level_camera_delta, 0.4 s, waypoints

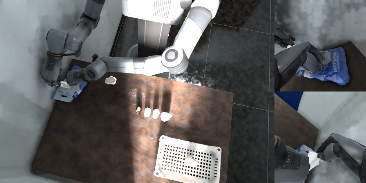R -375 879 359, -13 99 -7, -37 -11 -92, 0, tips 13 42 123, 24 51 125, 6 49 126, -13 48 121. L -327 988 415, -18 98 6, 98 18 5, 13, tips 17 -33 123, 25 -62 124, 6 -62 125, -13 -40 67. Camera 1019, 0 94 34, 100 0 0

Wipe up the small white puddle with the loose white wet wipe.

R500499500500500500500t509534482i498477489m500488493r500500500 L500507500500500500501t500499500i500501500m500502499r500500499
